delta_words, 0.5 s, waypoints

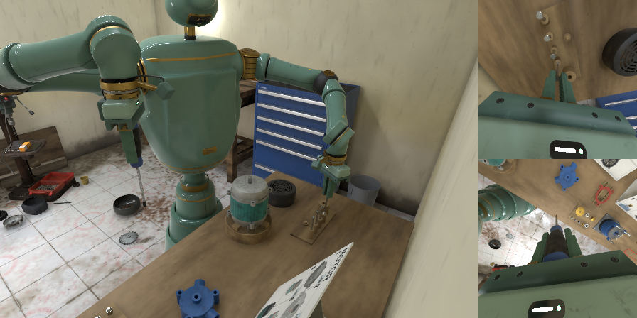R -214 263 518, 0 100 0, 10 0 -100, 29. L 307 540 781, 0 100 -1, -37 1 93, 10. Base. Camera 676, 1 47 88, 100 -1 0

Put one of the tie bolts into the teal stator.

R right 0 close 10 L left 30 up 182 near 3 cw 1 close 10
